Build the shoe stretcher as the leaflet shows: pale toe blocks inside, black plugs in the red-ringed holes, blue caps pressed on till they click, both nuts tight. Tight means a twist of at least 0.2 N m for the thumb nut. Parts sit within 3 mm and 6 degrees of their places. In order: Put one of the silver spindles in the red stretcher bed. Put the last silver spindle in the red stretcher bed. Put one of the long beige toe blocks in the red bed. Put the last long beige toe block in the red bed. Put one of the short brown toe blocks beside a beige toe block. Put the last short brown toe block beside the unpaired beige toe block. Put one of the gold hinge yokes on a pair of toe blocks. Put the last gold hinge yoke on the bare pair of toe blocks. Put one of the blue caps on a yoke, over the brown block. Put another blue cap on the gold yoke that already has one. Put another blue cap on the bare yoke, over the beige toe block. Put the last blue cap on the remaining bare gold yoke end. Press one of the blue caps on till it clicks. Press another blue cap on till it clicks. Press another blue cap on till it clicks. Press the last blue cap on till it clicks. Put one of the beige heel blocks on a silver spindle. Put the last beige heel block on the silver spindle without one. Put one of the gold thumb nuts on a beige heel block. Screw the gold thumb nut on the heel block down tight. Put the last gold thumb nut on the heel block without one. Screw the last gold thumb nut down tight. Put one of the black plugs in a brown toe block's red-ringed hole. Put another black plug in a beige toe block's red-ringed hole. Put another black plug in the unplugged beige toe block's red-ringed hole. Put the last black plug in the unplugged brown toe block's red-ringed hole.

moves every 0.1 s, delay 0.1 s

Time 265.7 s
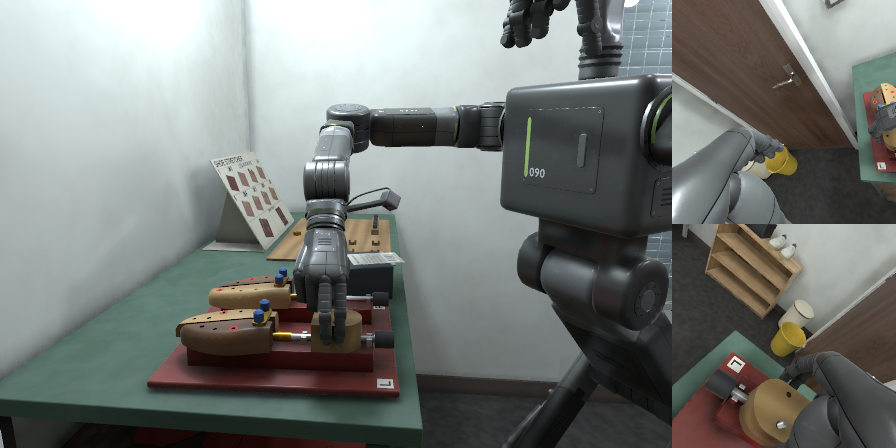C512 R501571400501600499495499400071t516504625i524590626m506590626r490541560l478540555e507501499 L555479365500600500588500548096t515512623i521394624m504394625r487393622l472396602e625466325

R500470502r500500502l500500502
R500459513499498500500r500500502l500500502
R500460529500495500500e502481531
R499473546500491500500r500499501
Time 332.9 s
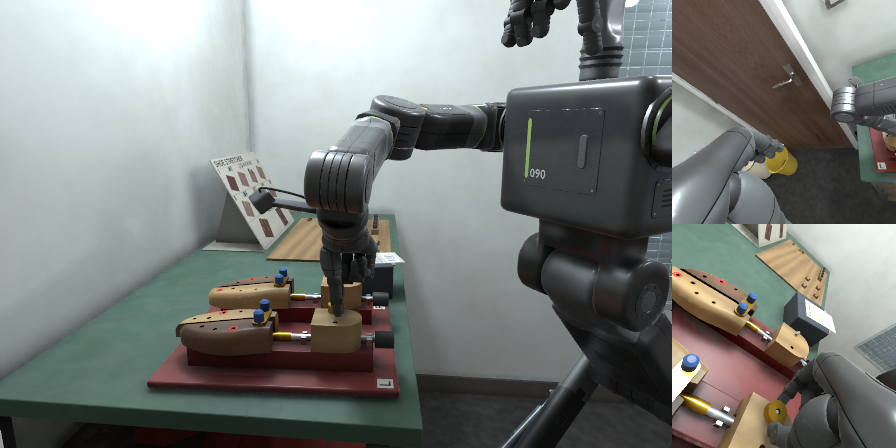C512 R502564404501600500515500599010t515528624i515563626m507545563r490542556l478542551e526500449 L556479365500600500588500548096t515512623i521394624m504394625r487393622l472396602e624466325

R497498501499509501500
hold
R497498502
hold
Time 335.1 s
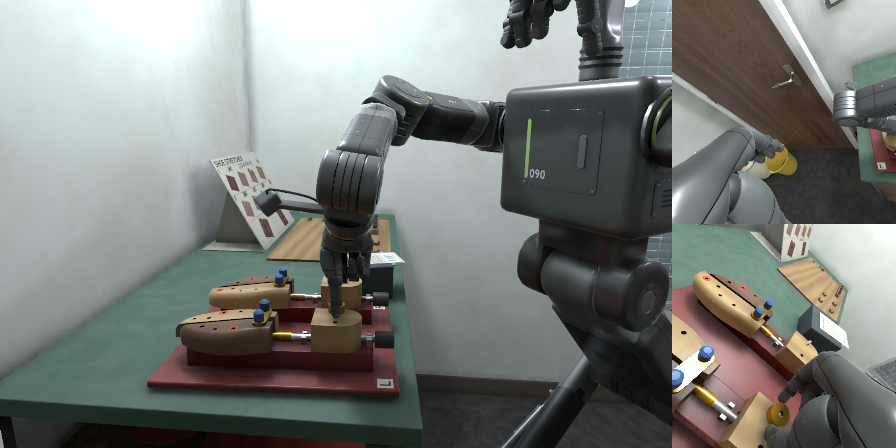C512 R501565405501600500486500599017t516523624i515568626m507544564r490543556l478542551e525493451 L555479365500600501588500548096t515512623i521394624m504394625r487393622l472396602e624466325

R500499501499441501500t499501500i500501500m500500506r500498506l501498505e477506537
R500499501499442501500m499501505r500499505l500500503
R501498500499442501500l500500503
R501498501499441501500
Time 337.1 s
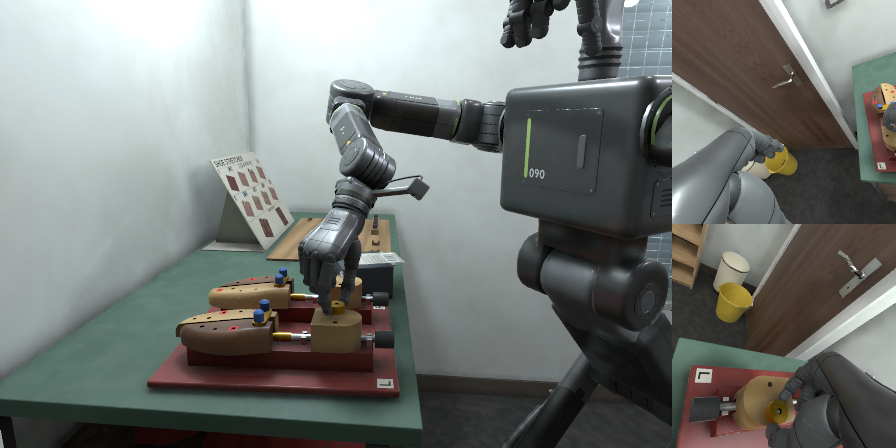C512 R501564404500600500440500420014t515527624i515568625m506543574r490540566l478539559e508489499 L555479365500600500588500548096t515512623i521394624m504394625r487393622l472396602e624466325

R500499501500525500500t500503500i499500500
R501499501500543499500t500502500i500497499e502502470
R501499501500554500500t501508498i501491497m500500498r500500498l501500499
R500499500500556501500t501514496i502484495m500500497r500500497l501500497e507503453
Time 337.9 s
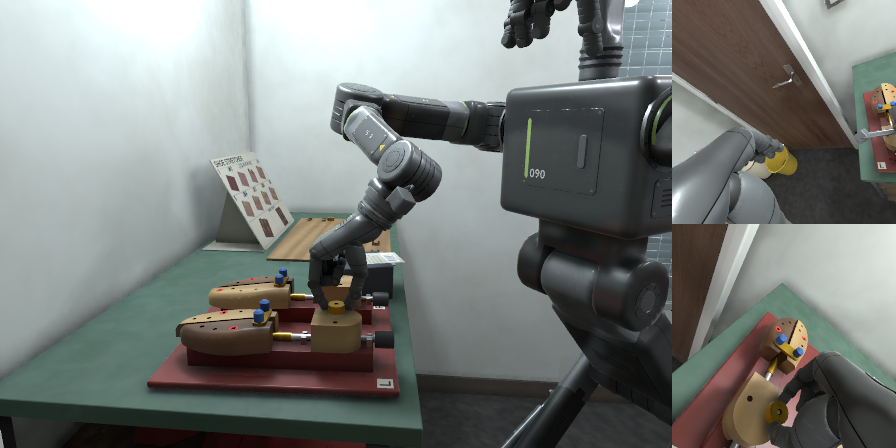C512 R501564404500600499401501515010t514529624i515564625m506544571r490540563l479539556e512493476 L556479365500600500588500548096t515512623i521394624m504394625r487393622l472396602e624466325

R500498500500557500500m500500497r500500497l500501498
R500498501500557500500e517527465
R500498501500557500500m500500497r500501497l500501498e518520468
R500499501501555499500e520507469
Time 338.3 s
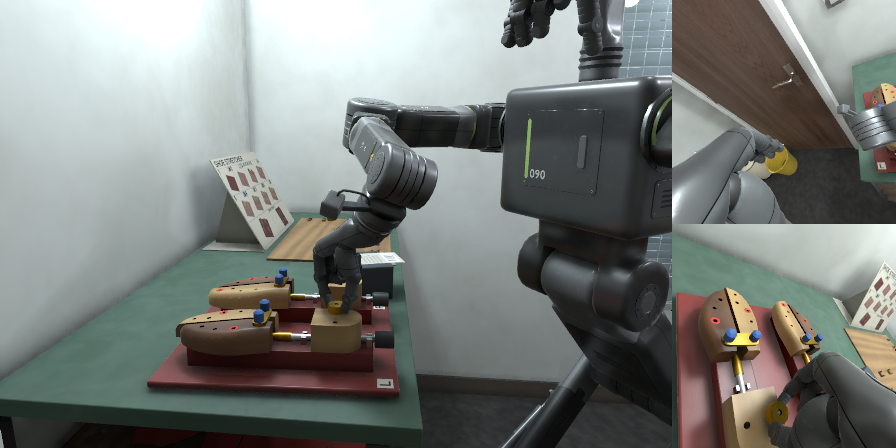C512 R501564404500600499440501580010t513529624i515564625m506544567r490540559l479540554e517501461 L556479365500600500588500548096t515512623i521394624m504394625r487393622l472396602e624466325

R500498501500543500500m500500497r500501498l500501498e516495475
R499498501500529500500
R499498501499521500500e508497489
R500498502500518500500t504516496m500501499r499501499l500501499e507497490
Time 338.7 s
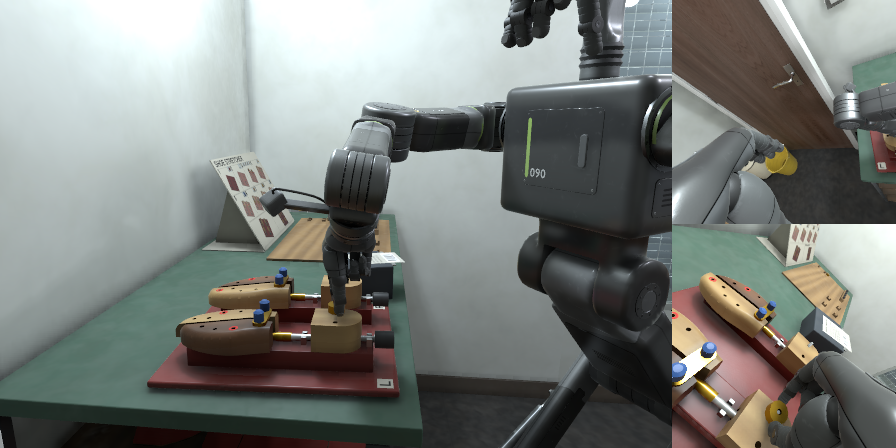C512 R502564404500600500495500600010t514529624i515564625m506544564r490541557l478541552e524502452 L556479365500600500588500548096t515512623i521394624m504394625r487393622l472396602e624465325

R500499502500518500500e510487487
R500499502500518500500e514480482
R499498501499513500500e513482484
R499498501499507500500
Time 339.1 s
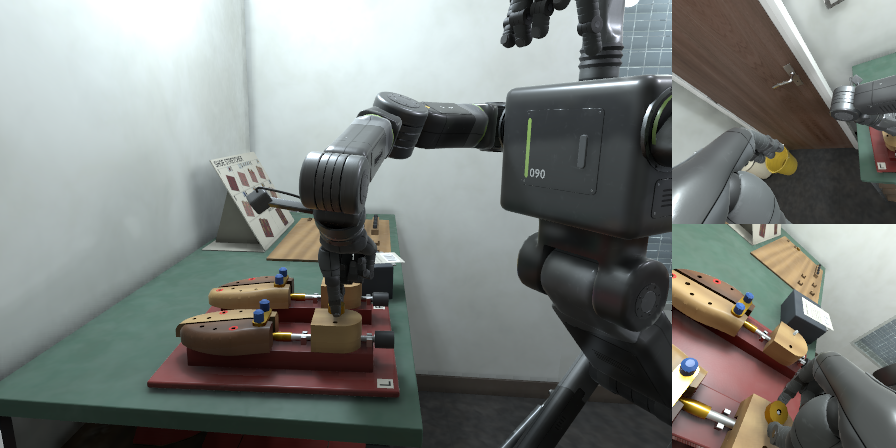C512 R502565404500600500519500598010t514528624i515563625m506545563r490542556l478542551e527498447 L555479365500600500588500548096t515512623i521394624m504394625r487393622l472396602e624466325

R499498502
hold
hold
R499498502t503511497i501491497r500501500
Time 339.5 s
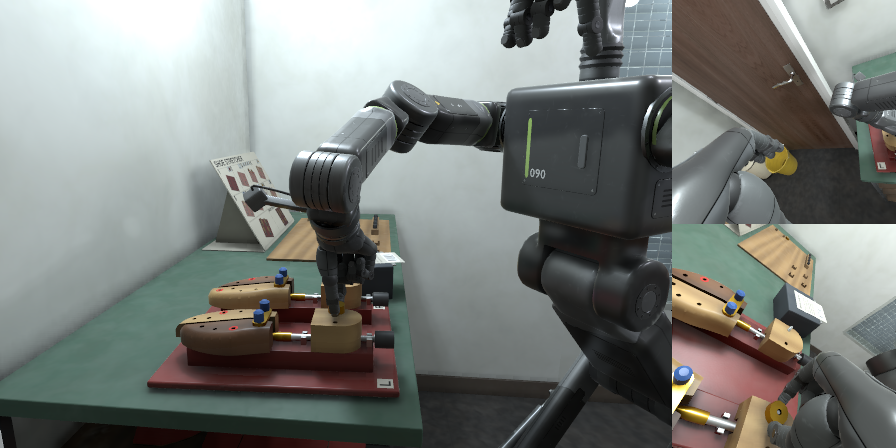C512 R502564404501600500525500597010t514529624i515564625m506545563r490542556l478542551e529496446 L555479365500600500588500548096t515512623i521394624m504394625r487393622l472396602e624466325

Rt501503500i500498500r500501500
Rt500499500i500501500r500499500
R500499502500496501500t500498500i500501500r500499500
R500500503500478500500i500502500e494492509
R501500502500457500500t501498500i500502500e486490519
R501499501500444500500t501496500i500505500m500500502r500499502l500499501e479496528
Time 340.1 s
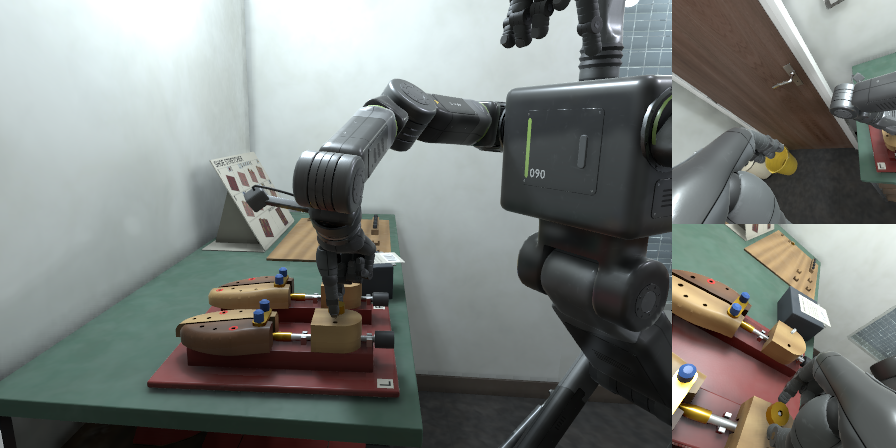C512 R501565405500600500515500599014t514526624i515566625m506545563r490541556l478542551e528495447 L555479365500600500588500548096t515512623i521394624m504394625r487393622l472396602e624466325

R501499501499442500500t500496500m500500506r500499506l501498504e475506534
R500499501499442500500l500499503e475511538
R500498500499442501500t500499500m500500506l501498505
R500498500499441501500i500501500m500501503r500500502l500500503
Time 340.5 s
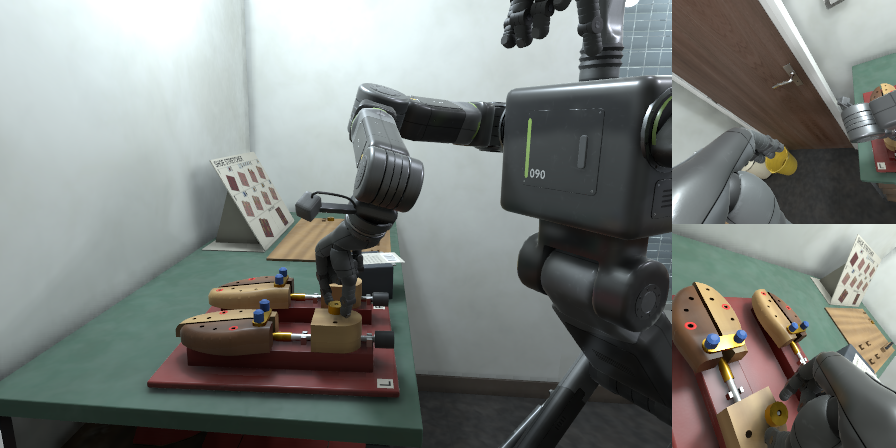C512 R501565405501600500442501581021t514522625i515570625m506544568r490540561l478541554e519495460 L556479365500600500588500548096t515512623i521394624m504394625r487393622l472396602e624466325

R501498501499441501500m500500502r500500502l500500503e483490542
R501499502500442500500m500500502r500500502l500500502
R501499501500441500500r500500502e487491547
R500500501500442500500m500500502r500500502
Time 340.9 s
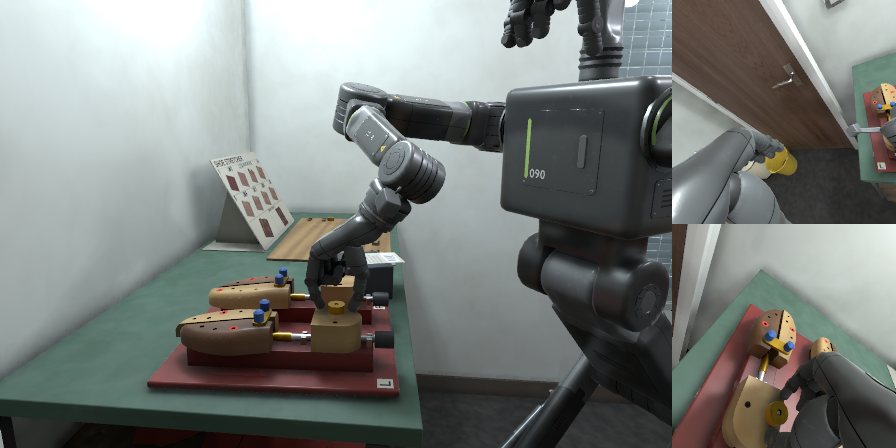C512 R501564404500600500401501514021t514522625i515572625m506544571r490540564l478540558e512492476 L556479365500600501588500548096t515512623i521394624m504394625r487393622l472396602e624466325

R500499502499441500500l501500501e492494550
R501500502499442500500r500500501
R500499502499446500500m500499501e498494536
R499499501499463500500l500499501
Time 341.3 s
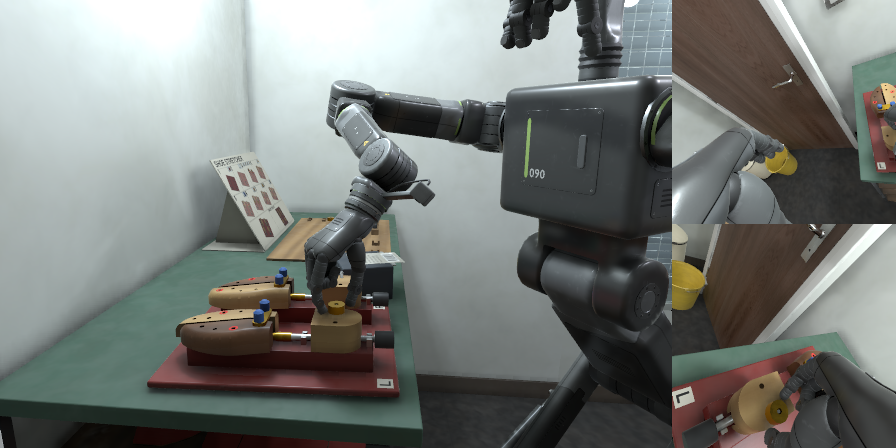C512 R502564404500600500421500438021t514522625i515572625m507544573r490540566l479540559e508490494 L555479365500600500588500548096t515512623i521394624m504394625r487393622l472396602e624466325

Rm500499501
hold
hold
hold
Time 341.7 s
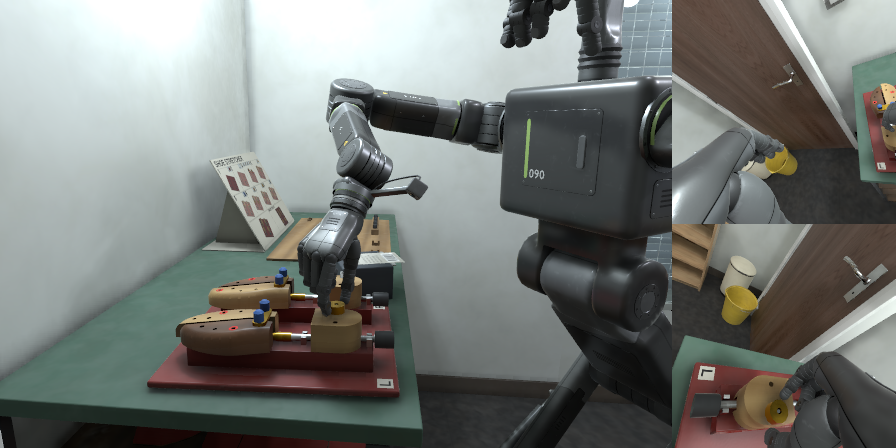C512 R501564404500600500445500416021t514522625i515572625m507543574r490540566l478539560e508488499 L555479365500600500588500548096t515512623i521394624m504394625r487393622l472396602e624466325

R501499502499502500500t501506500i500495500
R501499502500504500500
R501499501500505500500i500495500
R501499500500505500500t500505500i500495500
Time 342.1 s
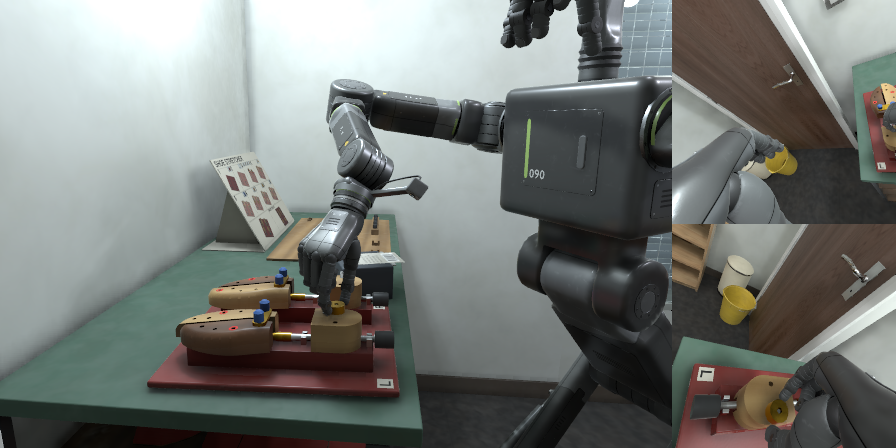C512 R501564405500600499443499418015t515526625i515568625m507543574r490540566l478539560e508489500 L555479365500600500588500548096t515512623i521394624m504394625r487393622l472396602e624466325

R500499501500505500500t500504500i500495500
R500499501500508500500t500502500i500499500
R501499501500525500500t501505498i501494498l500500499
R501500501500543500500t501512496i502488496m500500497r500500497l501500497e502502470
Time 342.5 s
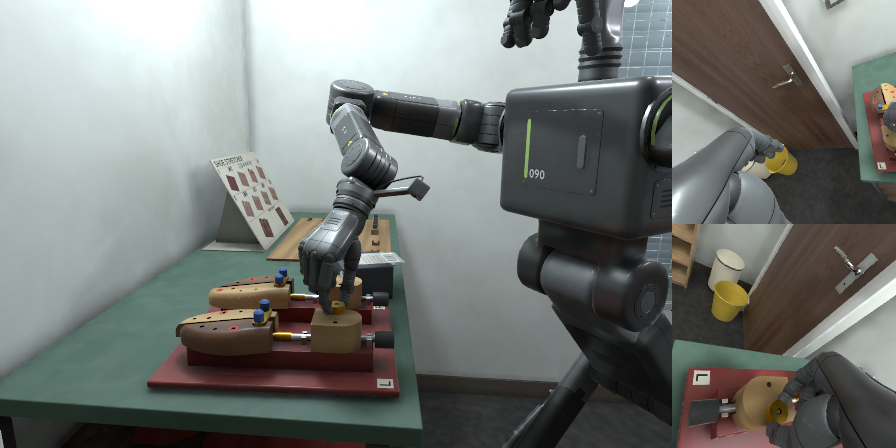C512 R501564404500600499437500422011t515528625i515566626m507543574r490540566l478539560e508489498 L555479365500600500588500548096t515512623i521394624m504394625r487393622l472396602e624466325

R501499501500554500500t502516495i503483495
R500498501500556500500i502484495m500500497r500500497l501501497e507504453
R501499501500558500500m500500497r500500497l501501497
R501498500501557500500m500500497e512511451
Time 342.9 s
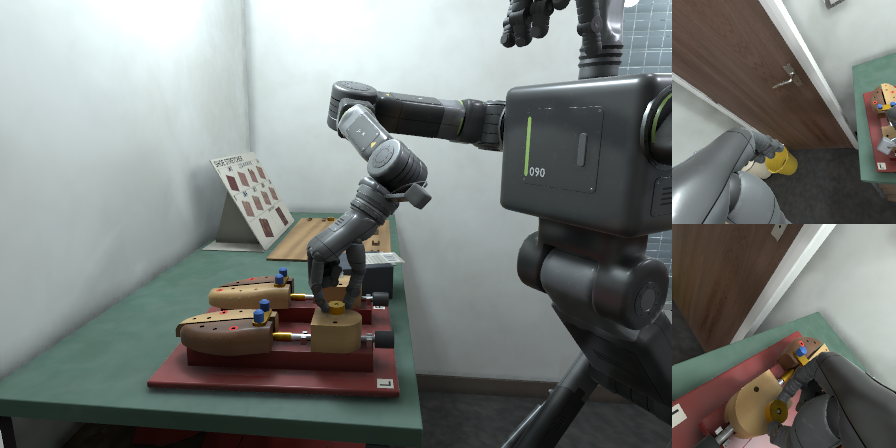C512 R501565405501600499403501477009t514529624i516564625m507543571r490540563l479539557e509491485 L555479365500600500588500548096t515512623i521394624m504394625r487393622l472396602e625466325

R500498501501557500500t503516495m500500497r500500497l500500498
R500498501501557500500m500500497r500501497l500500498e516514457
R500498501500557500500e516521461
R500498501501558500500i502486496m500500497r500501497l500501498e517528466
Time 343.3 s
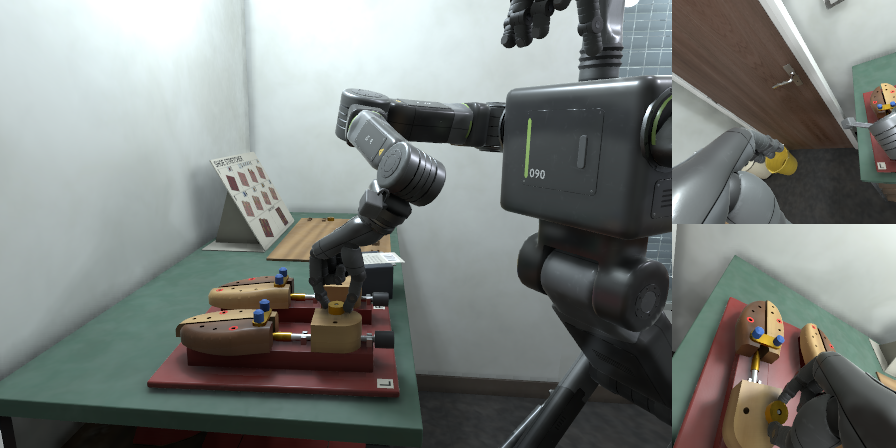C512 R501565405501600499414501551010t514529624i515564625m507543568r490540560l479540554e514496468 L556479365500600500588500548096t515512623i521394624m504394625r487393622l472396602e624466325

R500499501501557500500e519522467
R500498501501555500500e520506469
R500498501500542500500t504516495m500501498r500501499l500501499e516496476
R499498502500529500500
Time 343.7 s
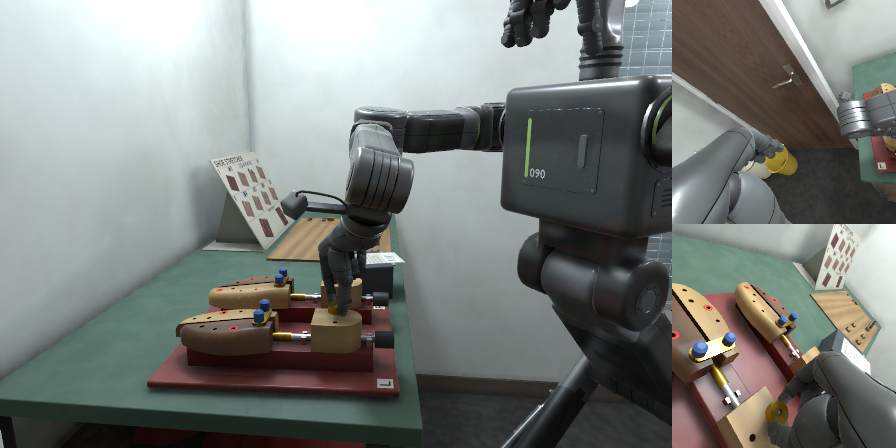C512 R502565404500600500473500596009t514529624i515564625m507543565r490541557l478541552e521503455 L555479365500600500588500548096t515512623i521394624m504394625r487393622l472396602e624466325

R499498502499520500500e507495490
R500498502499518500500m500501499r499501499
R500498502500518500500e510487487
R500499502500518499500e515479482
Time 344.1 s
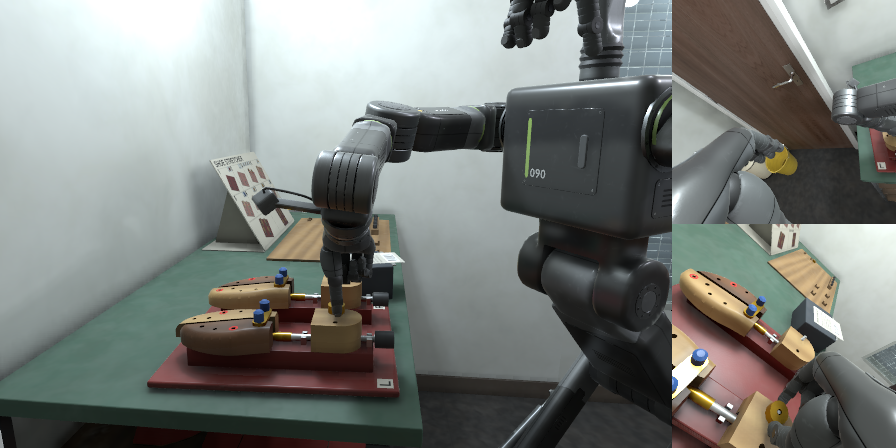C512 R502565404500600499506501600010t514529624i515564625m507545563r490542556l478542551e525502451 L556479365500600500588500548096t515512623i521394624m504394625r487393622l472396602e624466325

R499498501500514500500e516480483
hold
R499498502
hold
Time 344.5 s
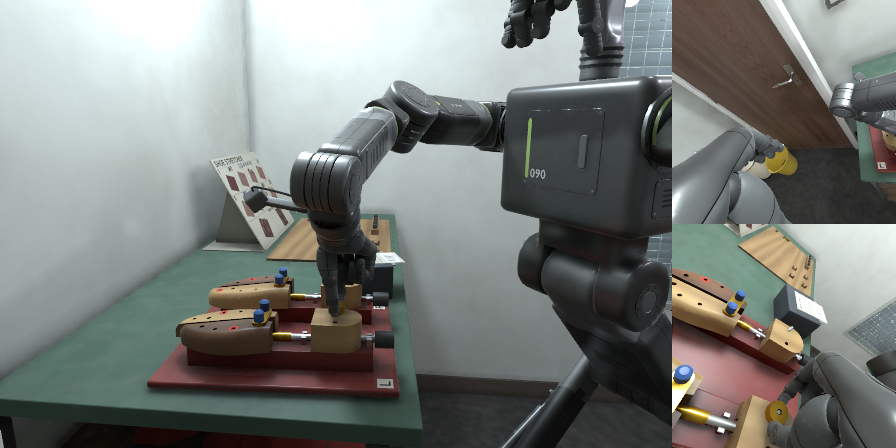C512 R502565404500600500525500597010t515529624i515564625m507545562r489543556l478542551e529496445 L556479365500600500588500548096t515512623i521394624m504394625r487393622l472396602e624466325

hold
Rt503512497i502490497
Rt501503499i500497499
Rt500499500i500501500
R499499502500496501500t500499500i500501500
R500499502500478501500t500498500i500502500e493494509
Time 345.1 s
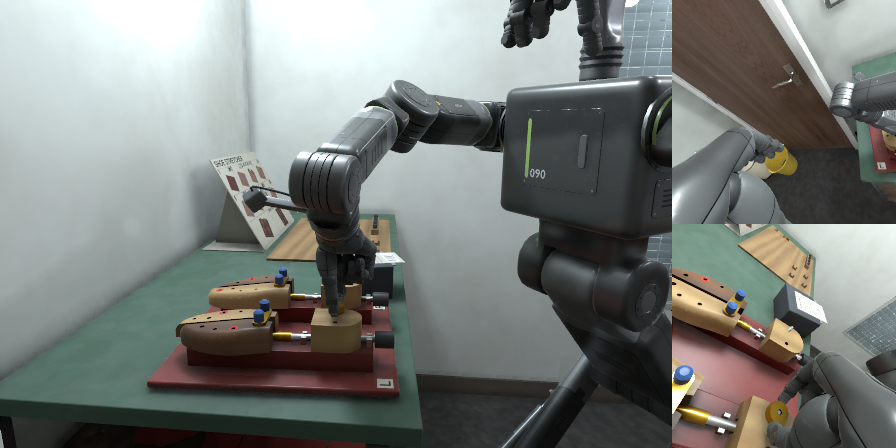C512 R501565404501600500525500597012t514528624i515565625m507545562r489543556l478542551e529496445 L555479365500600500588500548096t515512623i521394624m504394625r487393622l472396602e624466325

R501500502500457500500t500498500i500502500e484493521
R501499501499445500500t501496500i500505500m500499502r500499502l500499501e477497530
R501499501499441500500t501496500i500505500m500499507r500499504l501498503e475505535
R501498501499441500500m500498507l501498506e476509536
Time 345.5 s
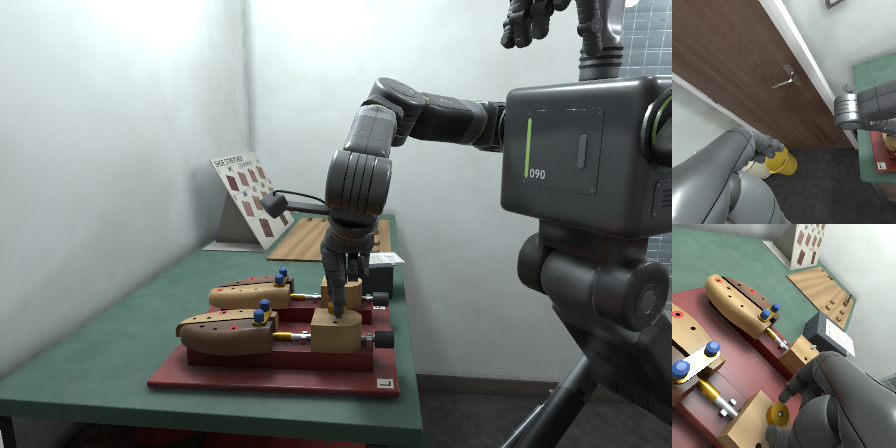C512 R501565405500600500478500597017t515524624i515568625m507545563r490542556l478541551e524494452 L555479365500600501588500548096t515512623i521394624m504394625r487393622l472396602e624466325

R500498500499442501500t500499500m499499507r500499506l500500504
R500499500499442501500m499500505l500500502
R501499501500442501500m500500504r500499505l500500502
R501499502500442500500r500500502
